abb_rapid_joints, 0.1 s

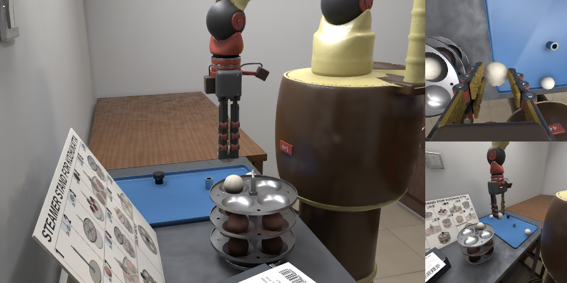R joints -14 0 50 106 -2 23 30, 423 92 182, 0 -2 -100, -25 -97 2, 38. Torso joints 362. Camera 799 912 490, -37 -88 -31, -92 39 -2
MoveAbsJ [-13.8,0.5,50.2,106.5,-2.4,23.0,30.5], vmax, fine, tool0;
g_MoveTo 38.4;
Set_torso [361.7];

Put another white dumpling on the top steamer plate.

MoveAbsJ [-18.8,1.9,47.6,103.4,0.0,27.1,32.3], vmax, fine, tool0;
g_MoveTo 33.8;
